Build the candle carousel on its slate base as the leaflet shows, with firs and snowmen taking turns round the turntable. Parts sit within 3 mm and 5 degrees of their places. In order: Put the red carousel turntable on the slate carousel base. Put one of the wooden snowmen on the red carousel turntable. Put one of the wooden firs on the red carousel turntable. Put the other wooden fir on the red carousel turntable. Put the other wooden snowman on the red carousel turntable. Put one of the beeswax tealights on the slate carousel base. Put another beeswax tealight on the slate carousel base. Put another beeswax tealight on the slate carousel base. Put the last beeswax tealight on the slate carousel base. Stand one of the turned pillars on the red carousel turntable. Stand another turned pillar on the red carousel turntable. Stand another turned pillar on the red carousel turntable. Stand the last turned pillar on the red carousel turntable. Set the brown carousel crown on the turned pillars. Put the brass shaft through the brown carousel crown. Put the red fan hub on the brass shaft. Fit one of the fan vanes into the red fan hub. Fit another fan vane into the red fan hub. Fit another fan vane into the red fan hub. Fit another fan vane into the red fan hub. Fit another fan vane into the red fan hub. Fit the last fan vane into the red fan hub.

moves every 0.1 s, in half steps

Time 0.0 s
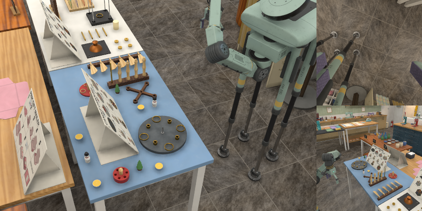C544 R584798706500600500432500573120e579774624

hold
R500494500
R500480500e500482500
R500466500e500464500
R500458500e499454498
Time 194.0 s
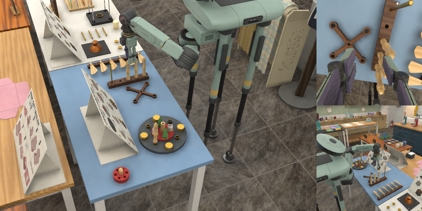C544 R467807657500600499450501586044e540773610

R483518554503512501500
R487522539500508500500
R491522530500506500500
R492520522501506502500
R495514515e492500503
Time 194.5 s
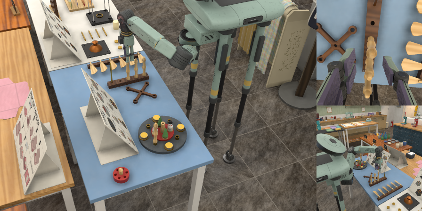C544 R464812666500600500456500590044e532774611

R497508507e499496503
hold
R500500500
hold
R500500500500500500503
R500506500500500500503
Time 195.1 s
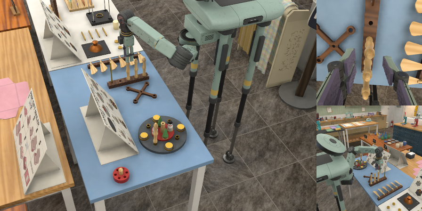C544 R464813667499600500456500590045e532773611

R500512500500502500497
R498518501
R498522501501500497500
R500524500
R500526500
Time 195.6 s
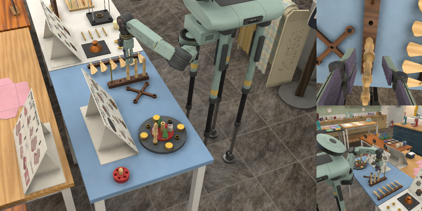C544 R464818667501600500456500590042e532775611

R502526499
R500524500
R500522500
R499524503
R500522500
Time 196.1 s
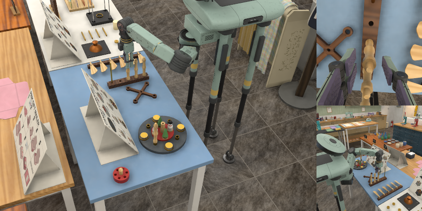C544 R464824667501600500456500590042e531778609

R499520498
R501514497
R500510500
hold
R500502500
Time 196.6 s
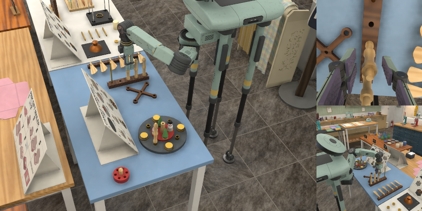C544 R464827667501600500456500590042e531780608

hold
hold
R500500500500500500460
R500500500500500500460
R500500500500500500460
R500500500500500500462
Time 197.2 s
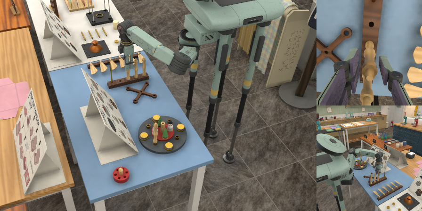C544 R464828666501600500456500590027e531780608

hold
hold
hold
hold
hold
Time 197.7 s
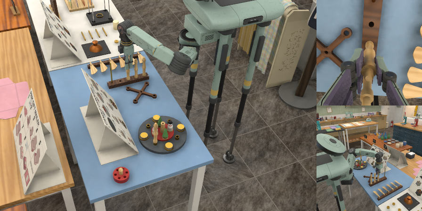C544 R464828666501600500456500590018e531780608

hold
R500494500
R501488502
R501482502
R500478500
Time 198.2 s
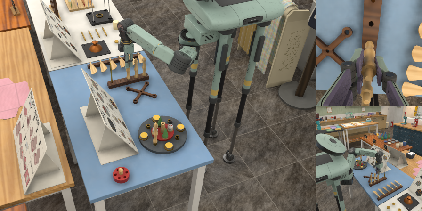C544 R464825667501600500456500590018e531779609

R500474500
R501470497
R504466495e509484506
R508464490500498500500e517484504
R518468476500494500500e529488498
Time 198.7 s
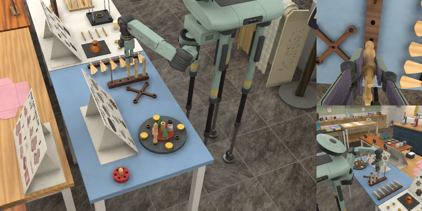C544 R465817666500600500456500590018e533776610

R525474462500488500500
R537482447500484500500
R546488439500480500500
R550492434500480500500
R554492432499478498500
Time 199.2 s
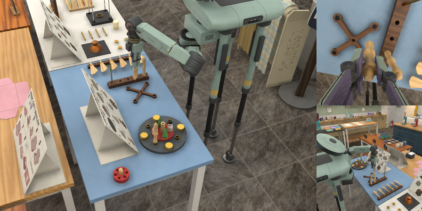C544 R475813652499600500443499582018e549777606

R554496432499478498500e579512497
R554498432500478500500e580512498
R555498431500478500500e577518501
R558496431499478498500e574518504
R559498433499478498500e578510514
